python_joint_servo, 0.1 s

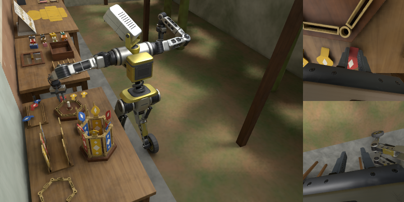R joints 58 83 -32 106 94 -116 -62, 345 -436 296, 0 0 -100, -100 9 0, 39. L joints 76 103 -111 98 93 -61 -30, 217 537 20, -8 -8 -99, 39 92 -11, 23. Torso joints 373. Base. Camera -1370 711 1233, 65 -42 -63, -50 -86 5
right.servo_j([1.018, 1.449, -0.563, 1.856, 1.643, -2.027, -1.090])
right.gripper.move(0.039)
left.servo_j([1.326, 1.799, -1.937, 1.719, 1.624, -1.056, -0.528])
left.gripper.move(0.023)
torso.move(0.373)
base.move(0.000, 0.000, 0.000)

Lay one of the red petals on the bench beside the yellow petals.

left.servo_j([1.322, 1.792, -1.943, 1.712, 1.626, -1.046, -0.528])
left.gripper.move(0.018)
